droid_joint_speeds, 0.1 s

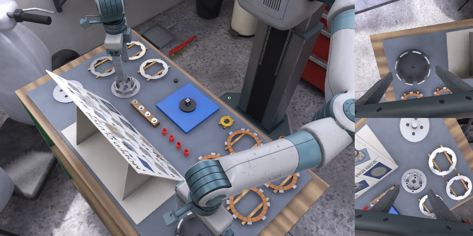R joints 86 40 -86 106 -93 92 -70, 589 -194 118, -1 0 -100, -70 -72 0, 84. L joints 81 35 -75 57 78 -94 20, 765 374 96, 0 0 -100, -1 -100 0, 128. Torso joints 730. Camera 976 531 909, -39 -45 -81, -75 66 -1

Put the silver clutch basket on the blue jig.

[-0.02, -0.01, 0.00, 0.00, -0.02, -0.01, 0.01, 0.35, 0.00, 0.00, 0.00, 0.00, 0.00, 0.00, 0.00, 0.00, 0.000]
